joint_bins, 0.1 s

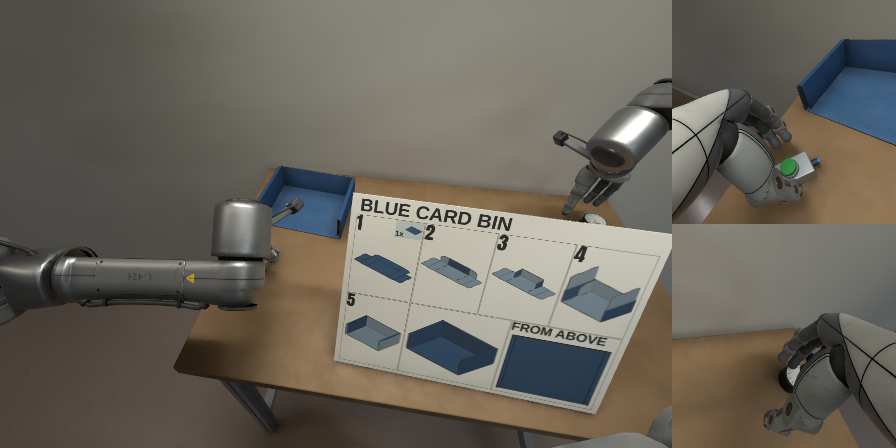R joints 95 91 -122 87 -110 54 -87, 563 -632 922, 1 2 -100, 41 -91 -1, 62, tips 12 12 134, 25 90 136, 7 90 135, -11 91 131. L joints 59 41 -78 131 28 -107 135, 556 80 900, 14 -19 -97, -81 -58 0, 48, tips 13 -19 134, 25 -83 135, 7 -83 135, -11 -84 131. Torso joints 708. Base. Head -9 47. Camera 134 -14 1406, 67 -10 -73, -15 -99 0

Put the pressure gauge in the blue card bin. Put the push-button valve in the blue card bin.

123 128 128 119 132 125 123 156 128 128 128 128 128 128 128 128 128 128 128 128 128 128 128 128 128 128 128 120 128 128 128 128 128 128 128 128 128 128 128 128 128 128 128 128 128 128
